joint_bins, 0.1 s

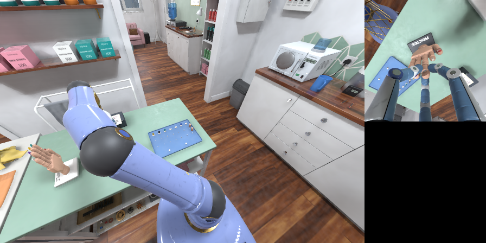R joints -63 40 -53 73 31 81 -2, 510 280 242, 2 0 -100, 97 23 2, 13, tips 0 -15 147, 14 7 147, -12 7 147. Torso joints 526. Base. Camera 12 117 731, 62 -30 -72, -43 -90 0

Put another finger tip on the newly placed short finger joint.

128 128 128 129 128 127 128 0 128 128 128 128 128 128 128 128 128 128 128 128 128
